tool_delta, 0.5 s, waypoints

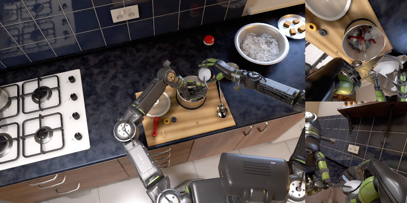R 217 1075 689, -70 70 13, -44 -57 69, 69, tips 16 8 125, 21 96 127, 4 88 126, -13 87 122, -27 90 108. L 194 1064 609, 97 16 16, 12 -96 24, 0, tips 15 -41 125, 21 -53 125, 4 -54 125, -12 -49 122, -28 -51 109. Base. Camera 1263, -4 89 45, 100 4 0

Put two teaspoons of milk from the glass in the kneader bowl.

R500500499500500500485t501526497i500496501m501486498r500499500l500501500 L500500500500500500516t500511500i499489500m500490500r500488500l500488500
